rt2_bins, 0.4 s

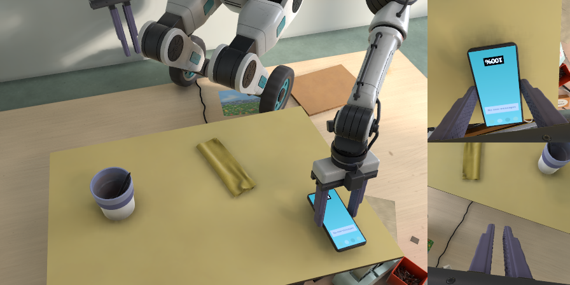R 367 -54 241, 17 30 -94, 83 -56 -3, 15. L 438 554 45, 12 13 -98, -73 68 0, 75. Camera 989 556 825, -58 -34 -74, -51 86 0

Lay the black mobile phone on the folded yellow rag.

0 128 128 128 128 128 128 224 122 55 142 127 128 145 127
